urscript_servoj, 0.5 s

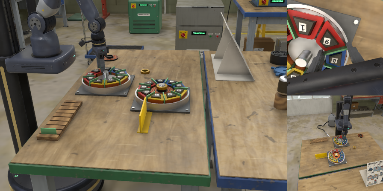R joints 9 36 119 0 25 141, 365 -45 67, 1 0 -100, -50 86 0, 57. Torso joints 590. Base. Camera 813 -1547 641, -14 89 -43, 99 14 -3
servoj([0.1487, 0.6295, 2.0708, 0.0002, 0.4355, 2.4655])
rq_move(123)
set_torso([0.590])
set_base([0.000, 0.000, 0.0000])

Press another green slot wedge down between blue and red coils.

servoj([0.1457, 0.6370, 2.0686, -0.0071, 0.4307, 2.4747])
rq_move(90)
set_base([0.000, 0.000, 0.0001])
